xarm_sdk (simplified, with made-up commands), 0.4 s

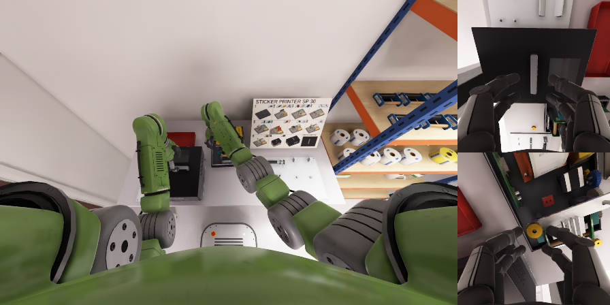R 551 68 113, 0 0 -100, -28 -96 0, 38, tips 18 -25 147, 18 29 147, -18 22 147, -18 -22 147. L 413 255 188, 0 0 -100, 100 0 0, 46, tips 18 31 147, 18 -31 146, -18 -31 147, -18 31 146. Base. Head 0 60. Camera 100 2 824, 50 0 -87, 0 -100 0
right.set_servo_cartesian([550.9, 68.2, 113.0, 179.8, 0.2, -16.5])
right.set_gripper_position(253)
right.move_thumb(18.2, -25.0, 146.6)
right.move_index(18.4, 28.6, 147.2)
right.move_middle(-18.4, 21.6, 147.0)
right.move_ring(-18.4, -22.3, 146.8)
left.set_servo_cartesian([413.1, 254.9, 187.9, -180.0, 0.1, 90.2])
left.set_gripper_position(308)
left.move_thumb(18.5, 30.7, 146.6)
left.move_index(18.4, -31.0, 146.3)
left.move_middle(-18.4, -31.0, 146.8)
left.move_ring(-18.4, 30.9, 146.4)
base.move(0.0, 0.0, 0.0)
head.move(0.1, 60.0)

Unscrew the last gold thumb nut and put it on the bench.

right.set_servo_cartesian([553.2, 73.7, 113.7, 179.7, 0.2, -34.4])
right.set_gripper_position(221)
right.move_thumb(18.2, -24.1, 146.6)
right.move_index(18.4, 24.4, 147.2)
right.move_middle(-18.4, 23.6, 147.0)
right.move_ring(-18.4, -23.5, 146.8)
left.set_servo_cartesian([413.1, 254.9, 187.9, -180.0, 0.0, 90.2])
left.set_gripper_position(314)
left.move_thumb(18.5, 30.9, 146.6)
left.move_index(18.4, -31.9, 146.0)
left.move_middle(-18.4, -31.7, 146.5)
left.move_ring(-18.4, 31.2, 146.1)
base.move(-0.1, 0.0, 0.0)
